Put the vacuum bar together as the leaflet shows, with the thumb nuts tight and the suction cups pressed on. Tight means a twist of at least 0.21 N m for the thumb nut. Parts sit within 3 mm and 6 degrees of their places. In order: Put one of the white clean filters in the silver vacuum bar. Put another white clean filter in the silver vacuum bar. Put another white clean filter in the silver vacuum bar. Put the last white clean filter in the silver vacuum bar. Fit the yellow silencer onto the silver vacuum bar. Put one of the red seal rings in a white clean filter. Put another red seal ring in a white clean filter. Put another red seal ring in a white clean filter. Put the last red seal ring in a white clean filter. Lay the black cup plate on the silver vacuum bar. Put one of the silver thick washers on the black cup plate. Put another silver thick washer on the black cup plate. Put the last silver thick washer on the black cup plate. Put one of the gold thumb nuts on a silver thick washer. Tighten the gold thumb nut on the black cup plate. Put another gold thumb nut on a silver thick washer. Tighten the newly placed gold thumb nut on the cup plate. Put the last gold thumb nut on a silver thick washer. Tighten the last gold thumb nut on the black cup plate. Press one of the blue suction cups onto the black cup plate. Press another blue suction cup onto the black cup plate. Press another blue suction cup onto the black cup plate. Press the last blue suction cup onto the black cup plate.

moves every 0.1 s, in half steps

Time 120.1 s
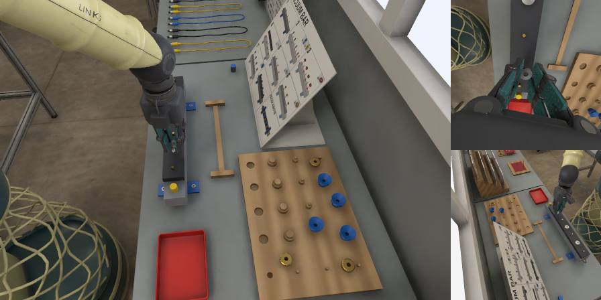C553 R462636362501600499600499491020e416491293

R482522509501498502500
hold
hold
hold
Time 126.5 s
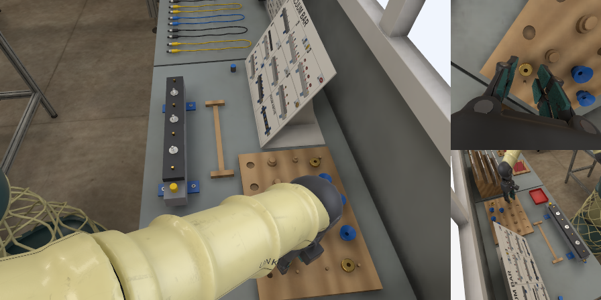C553 R526657299500600500586500550039e444532243

R499520498e508516494
R500524500e509518496
R500522500e507510500
R498510501502500499500e504504502
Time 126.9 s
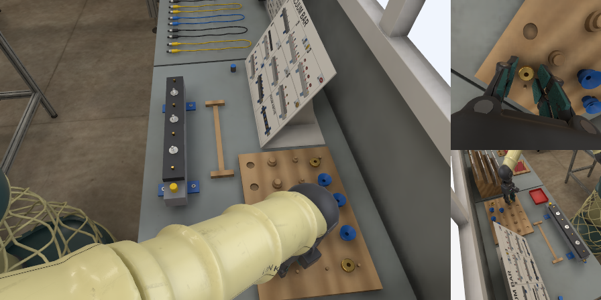C553 R526662299500600500586500550039e446535243

hold
hold
R500500500500500500461
hold
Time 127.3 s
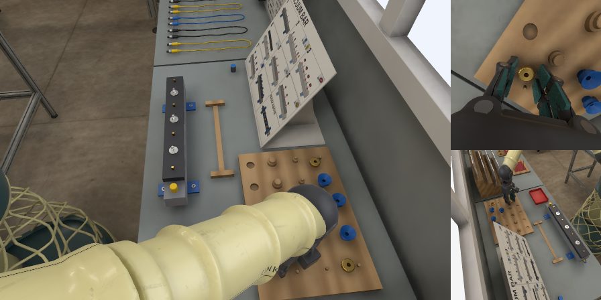C553 R526662299500600500586500550039e446535243

hold
hold
hold
hold
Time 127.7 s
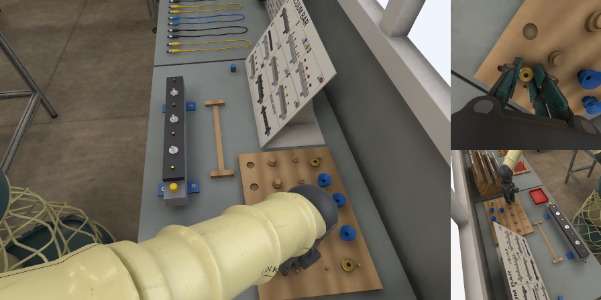C553 R526662299500600500586500550025e446535243

hold
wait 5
R498496501
hold
hold
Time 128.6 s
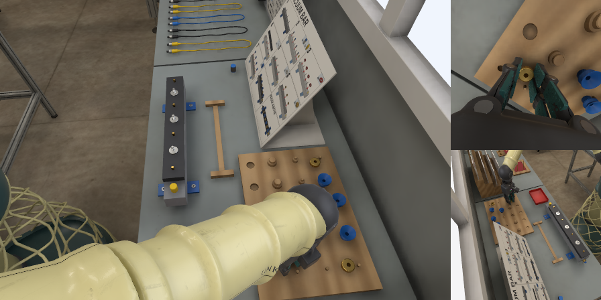C553 R526661299500600500586500550024e445535243

hold
R500478503
R495458506500498500500
R481454527500486500500
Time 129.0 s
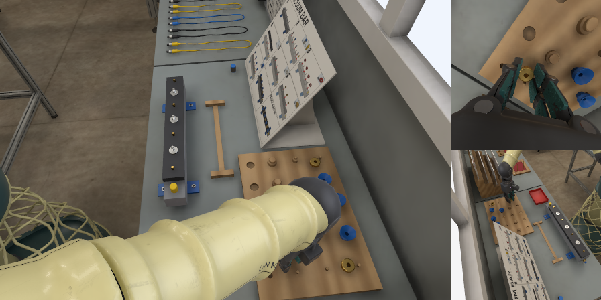C553 R526656300500600500585500552024e444532242

R465464550500472500500
R456472571498462501500e494484512
R450476583498454501500e501488517
R448478590500452500500
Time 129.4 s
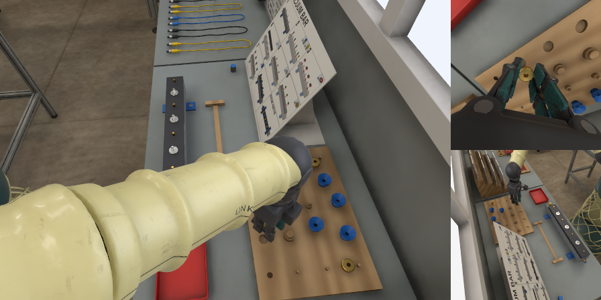C553 R516650316500600499565500576024e442529245

R446478594503452500500
R446480594501450502500
R448482593500450500500e510494533
R446482591501452502500
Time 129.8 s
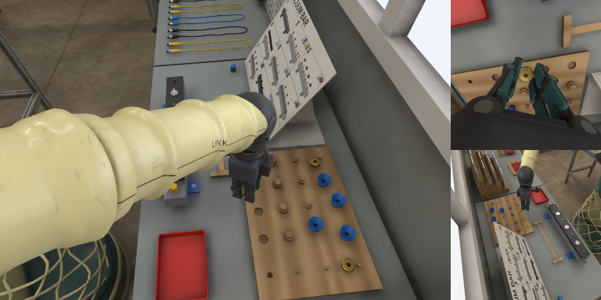C553 R504646337500600499533501594024e444526253

R442478589501452502500
R442474589503452500500
R445476590501450502500
R447478588501450502500e512498541
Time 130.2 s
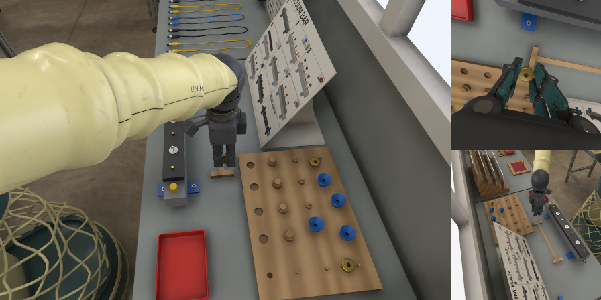C553 R492641357500600499495501600024e445523263

R447480588501452502500e513500543
R447482588501452502500e512500549
R445482590502452499500e510498553
R445482590502452499500
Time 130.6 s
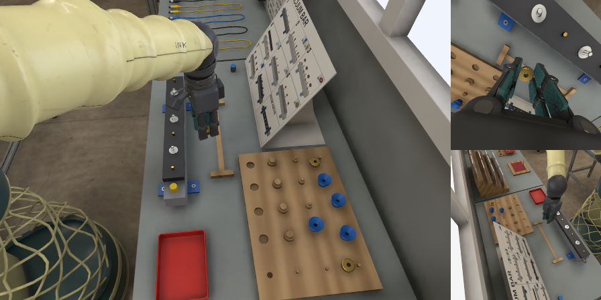C553 R480637376501600499459501591024e448522274

R446480591501452502500
R446482591501452502500
R446484591501452502500
R445486590501450502500
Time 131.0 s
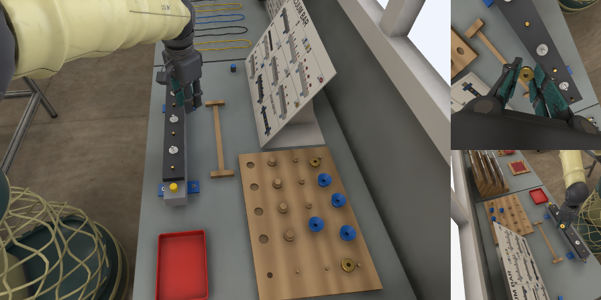C553 R468633396500600499428500570024e449522289

R445488590501450502500e510512566
R447496588502452499500e511516570
R453504584502456499500
R465518562501472502500
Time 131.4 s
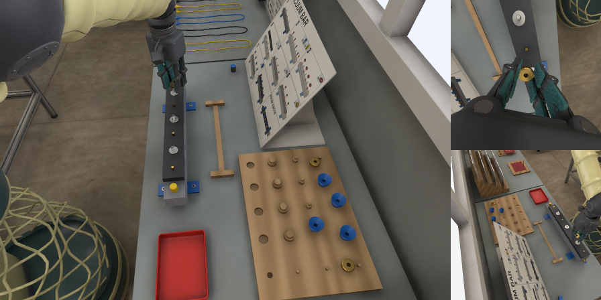C553 R457633415500600499409501541024e451524305

R476530538501488502500
R489522516
hold
hold
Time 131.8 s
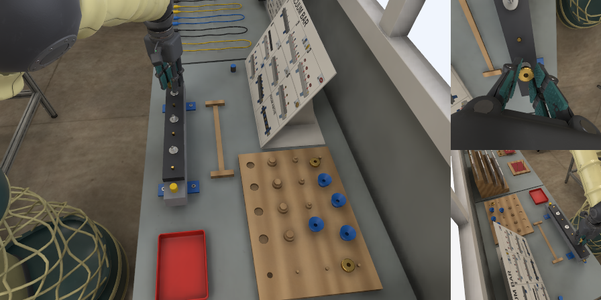C553 R455637418500600500408500539024e452527310

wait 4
R500500500
hold
hold
hold
R500500500
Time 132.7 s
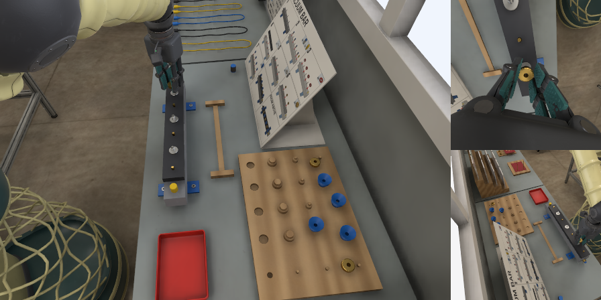C553 R455637418500600500408500539024e452527310

R500502500
R500506500
R500510500
R500510500
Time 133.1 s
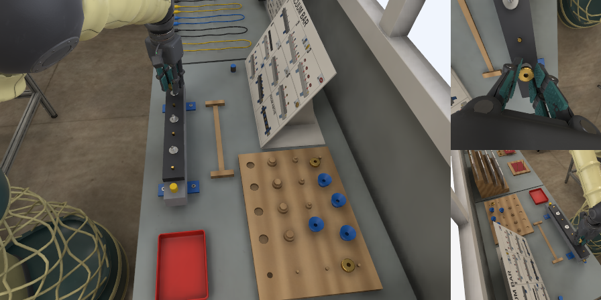C553 R455639418500600500408500539024e452527311

R498510501
R498510501
R500510500
hold
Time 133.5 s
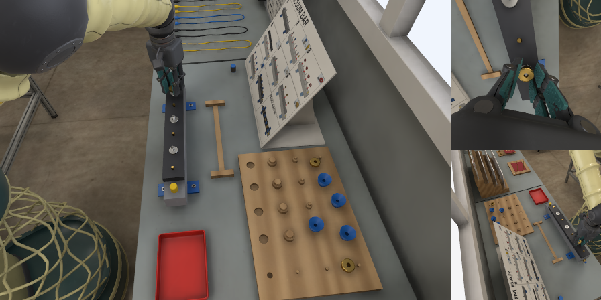C553 R455641418500600500408500539024e452528311

hold
R498500501500546500500
R498500501500592500500
R498500501500608500500e459456529
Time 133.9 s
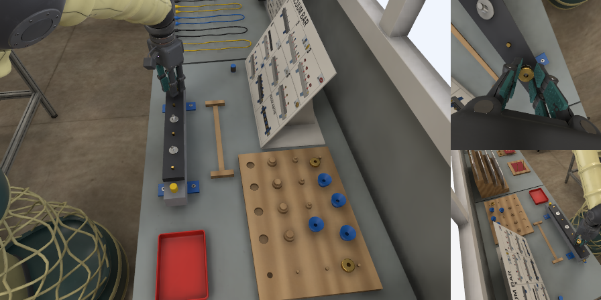C553 R456641418500600500434500575024e449523314

R500500500500608500500
R500500500500608500500
R500500500499608498500
R500500500499608498500
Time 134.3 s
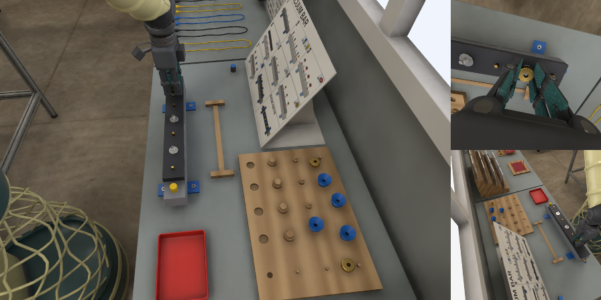C553 R456641418500600500511500599024e438513322

R500500500499608498500
R500500500499606498500
R500500500499606498500
R500500500497608500500
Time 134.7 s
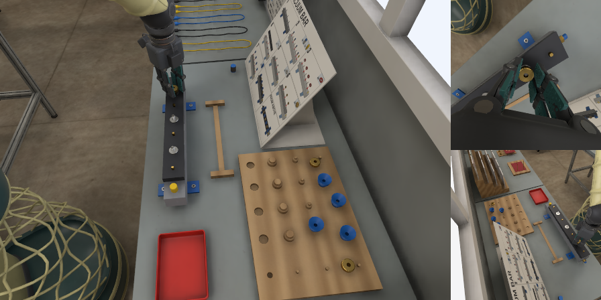C553 R455641418500600501580500560024e424504332

R500500500497608500500
R500500500499608498500
R500500500499606498500
R502500499497606500500
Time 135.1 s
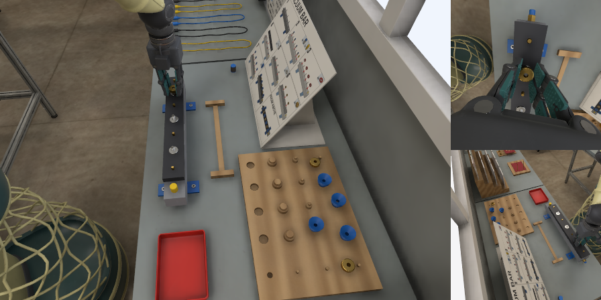C553 R455641418500600501598500482024e409499345

R502500499497608500500
R500500500499608498500
R500500500499606498500
R500500500499600498500e450504546
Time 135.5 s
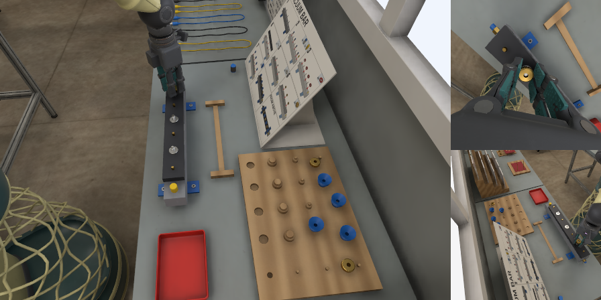C553 R455641418500600500554500416024e394499358

R500500500499596498500e480502520
R502500499500594500500e493502508
R502500499500592500500e498502501
R500500500500592500500e500502500
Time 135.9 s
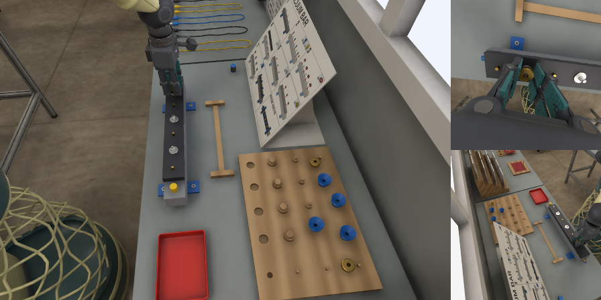C553 R455641418500600500485500401024e391499360

R500500500500594500500e503500498
R500500500500594500500e503500500
R500500500500594500500e504500499
R500500500500592500500e501500502
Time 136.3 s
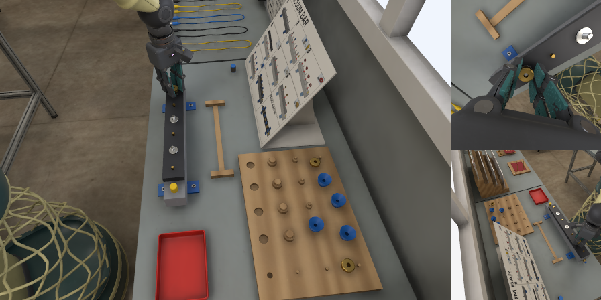C553 R455641418500600500423500436024e392499360

R500500500500560500500e502500499
R500500500500522500500
R500500500500504500500
hold
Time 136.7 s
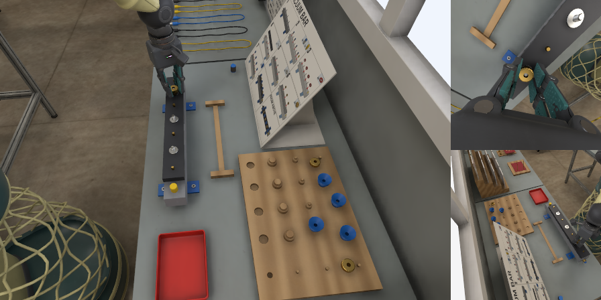C553 R455641418500600500413500451024e392499360

R500500500500500500514
R499500498500496500511
R499500498500488500500
R500500500500456500500
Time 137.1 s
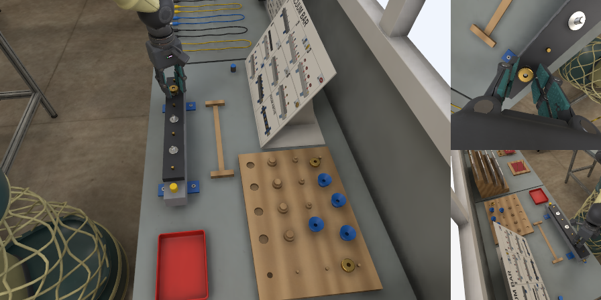C553 R455641418500600500417500444035e392499360

R500500500500420500500
R500500500500404500500
R500500500498400501500e568504441
R498498501498398501500
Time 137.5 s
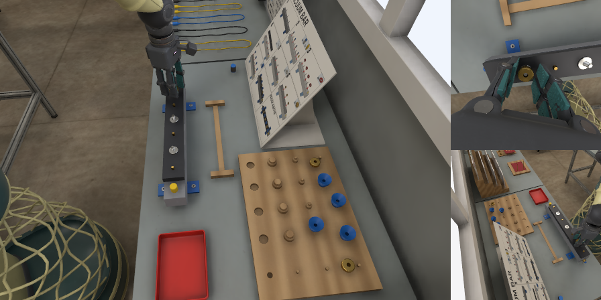C553 R455641418500600500476500403035e405499349

R500498500501398502500
R500500500501400502500
R500500500500400500500
R500500500500400500500e564524446
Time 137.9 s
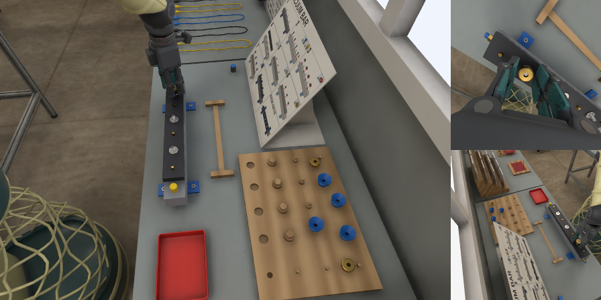C553 R455641418500600500552500414035e419502337

R500500500500400500500
R500500500500400500500
R498500501500400500500e562538450
R498500501500400500500
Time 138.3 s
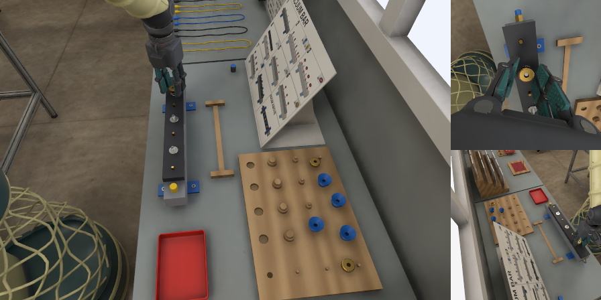C553 R455641418500600500597500475035e433509326

R502500499501400502500
R500500500501400502500
R498500501500398500500e552546463
R498500501500398500500
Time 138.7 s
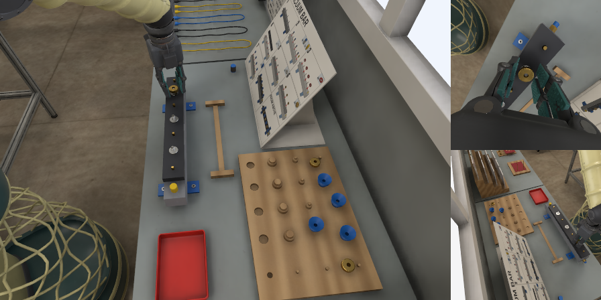C553 R455641418500600500586500550035e445519317

R500500500500400500500
R500500500500400500500e539546472
R498500501500400500500
R500500500500400500500e535546476
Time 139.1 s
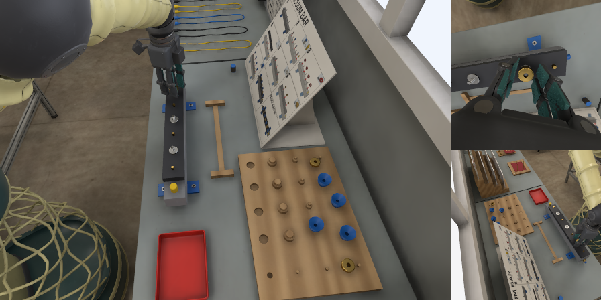C553 R455641418500600500527500596035e453529311

R500500500500398500500
R500500500500398500500
R498500501500400500500e527542482
R498502501500400500500
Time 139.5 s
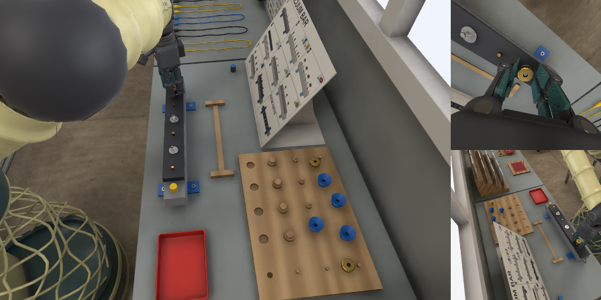C553 R455641418500600500452500588035e459538307

R500500500500398500500
R499500498500398500500e522538486
R497500500500402500465
R500500500500430500500
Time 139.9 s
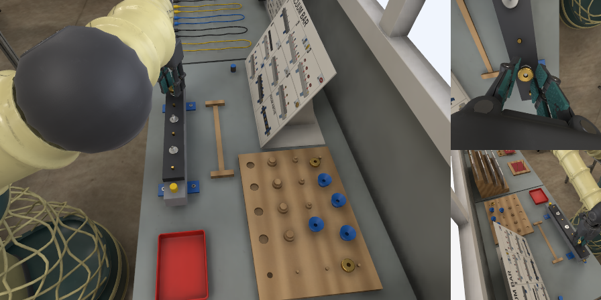C553 R455641418500600500405500532025e464546304

R500500500500468500500
R498500501500522500500e498498501
R498500501500572500500
R498500501500598500500e483468511
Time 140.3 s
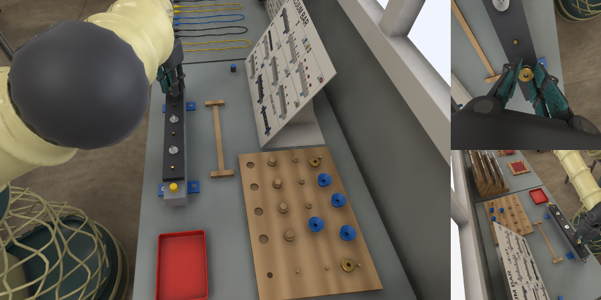C553 R455641418500600500418500557025e463545304

R498500501500604500500
R498500501500604500500e480464513
R498500501500606500500
R500500500500608500500
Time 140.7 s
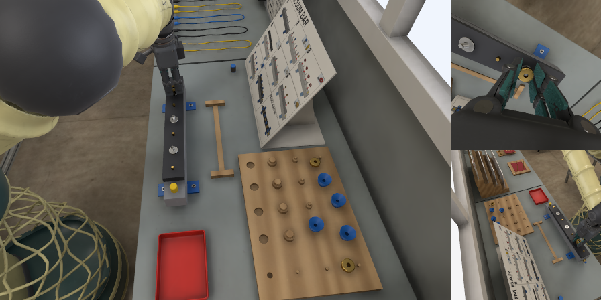C553 R455641418500600500485500599025e459537307

R500500500500608500500e472458516
R500500500500606500500
R500500500500608500500
R500500500500608500500e463454524
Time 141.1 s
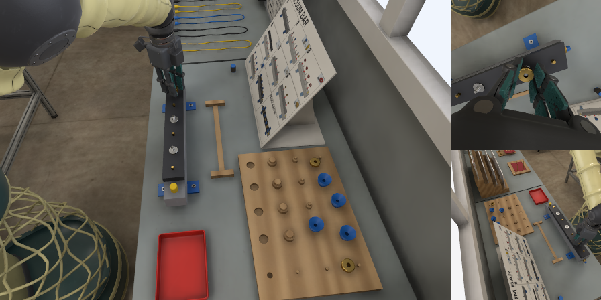C553 R455641418500600500563500578024e451526312

R500500500500608500500
R499500498500608500500e456454531
R499500498499608498500
R499500498499608498500e448454540
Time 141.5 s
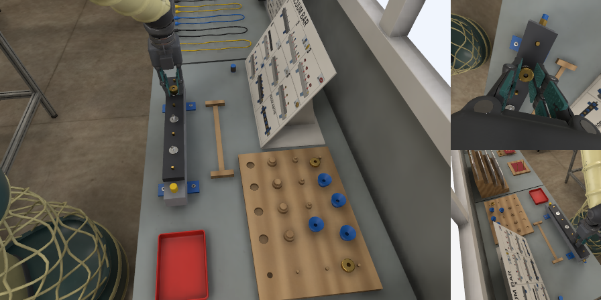C553 R455641418500600501600500507024e442516319

R499502498497608500500
R499502498498606501500
R499502498497606500500
R498502497497608500500e434462553
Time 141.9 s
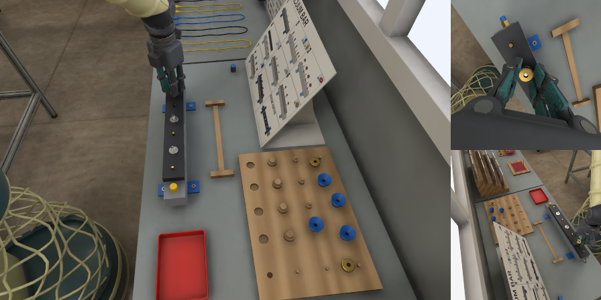C553 R455641418500600500573501431024e429507329

R498500497498608501500
R498500497498608501500
R496500498497608500500
R496500498497608500500e429480562
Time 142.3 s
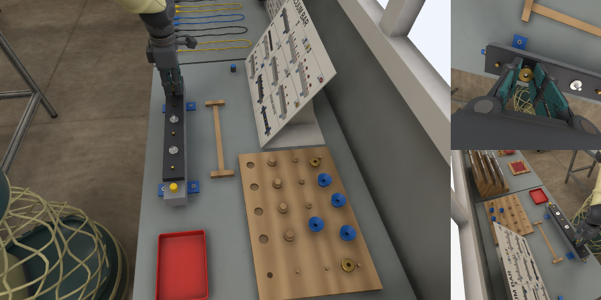C553 R455641418500600501498501400024e414501341

R497500500497608500500
R497500500497606500500
R497500500497606500500
R497498500497578500500e448500544
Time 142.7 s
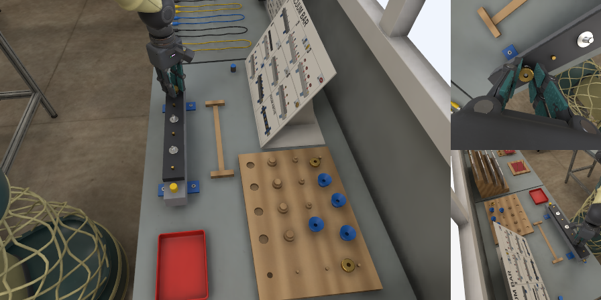C553 R455641418500600501427501431024e399498354

R497498500497534500500
hold
hold
R498500501498494501514
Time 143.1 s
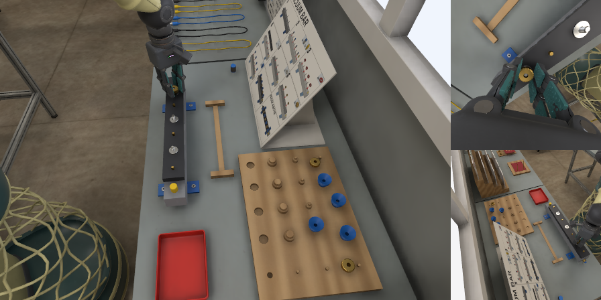C553 R455641418500600500422500437025e396498356

R498500501498482501511
R500500500500446500500
R499500498500410500500
R500500497500396500500
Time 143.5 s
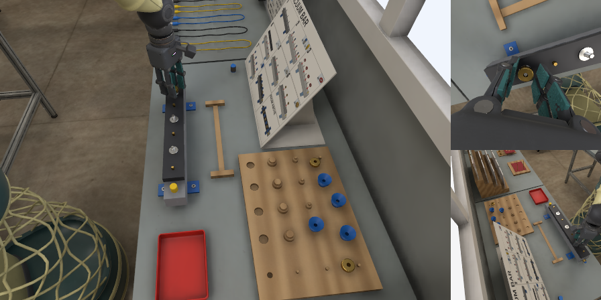C553 R455641418500600500461500408036e403499350

R500500500500394500500
R500500503498394501500e575518440
R498500501498396501500
R500500500501396502500
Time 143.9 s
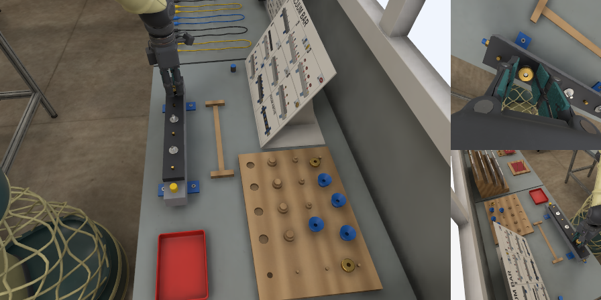C553 R455641418500600500540500408036e418502338

R498500501501396502500
R500498500500396500500e567534446
R500500500500396500500
R500500500500394500500
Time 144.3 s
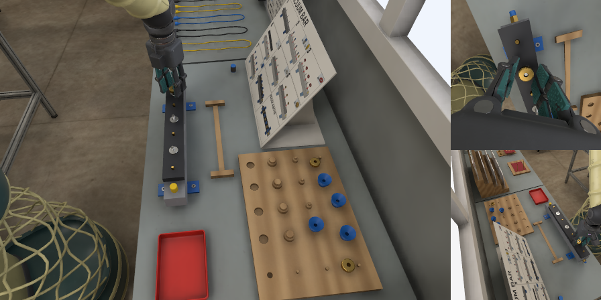C553 R455641418500600500594500466036e433509326

R500500500500394500500e559546455
R500500500500394500500
R500500500501396502500
R498500501501396502500e550548464
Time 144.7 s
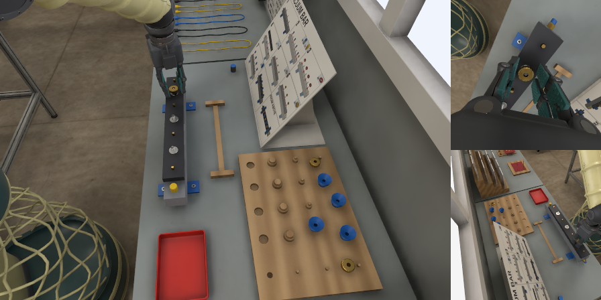C553 R455641418500600500589500545036e445519317

R498500501500396500500
R500502500500394500500e541548471
R498502501500394500500
R500500500500396500500e535548476
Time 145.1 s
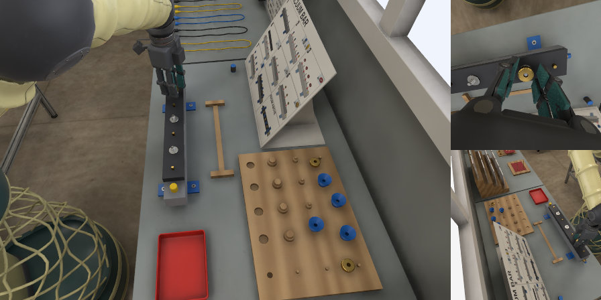C553 R455641418500600500529500596036e454529311

R500500500500396500500
R500502500500394500500e530546480
R498500501500394500500
R498500501500394500500e525542486
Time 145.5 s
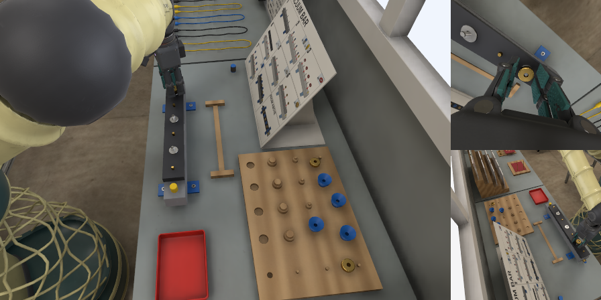C553 R455641418500600500451500587036e460539306

R498500501500396500500
R500502500501396502500
R500500500500400500464e519536488
R499498498500432500500
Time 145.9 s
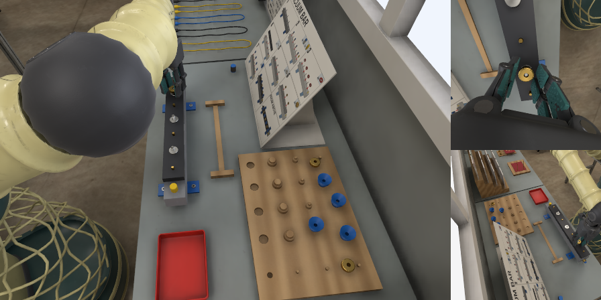C553 R455641418500600500405500530026e465547304

R498500501500476500500
R500500500500534500500
R500500500500582500500e486474508
R500500500500600500500
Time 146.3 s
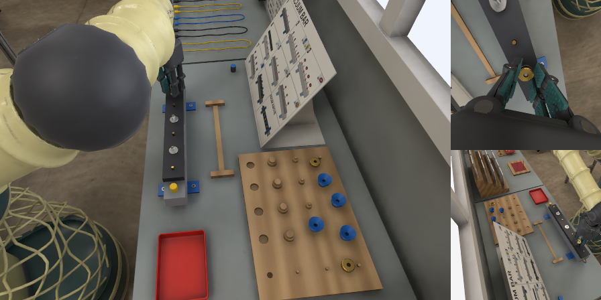C553 R455641418500600500420500560024e464546304

R500500500500604500500e481466512
R500500500500606500500
R500502500500606500500
R500500500500608500500e475460519
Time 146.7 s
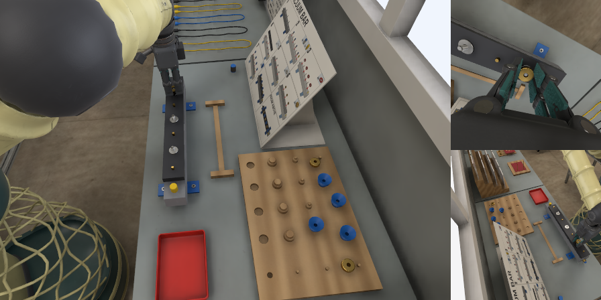C553 R455641418500600500489500599024e459537307

R500500500500608500500
R500500500500608500500e470458520
R500500500500608500500
R500500500500608500500
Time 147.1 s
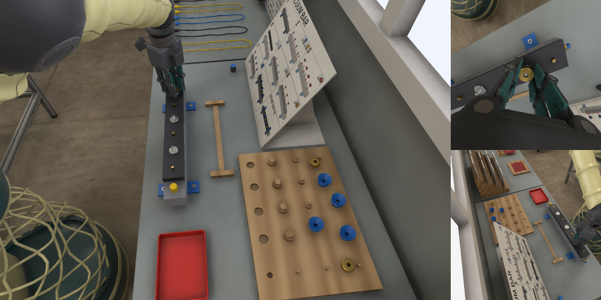C553 R455641418500600500566500575024e452528311

R500502500500606500500e460454530
R500500500500606500500
R500500500498608501500e452452536
R500500500497608500500
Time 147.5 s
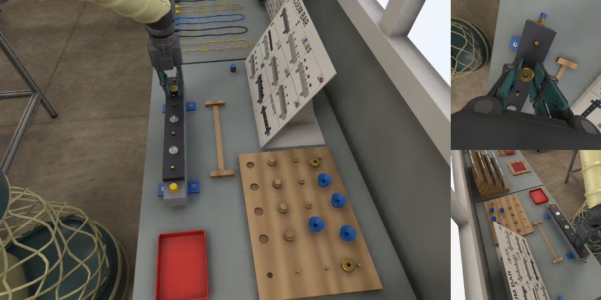C553 R455641418500600501600500503024e443517318

R498500501497608500500e444456545
R498500501497608500500
R498500501500608500500
R498500501500608500500e436462551
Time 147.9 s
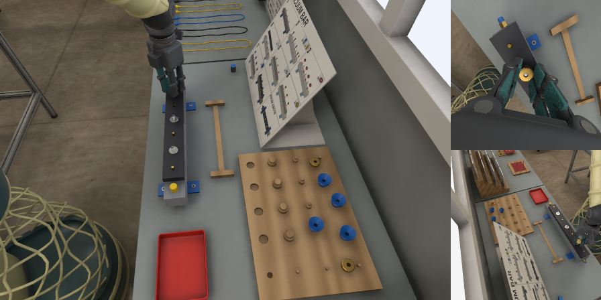C553 R455641418500600501569501428024e429507328

R498500501497606500500
R498500501497606500500
R497500500497608500500e433476557
R497500500499608498500
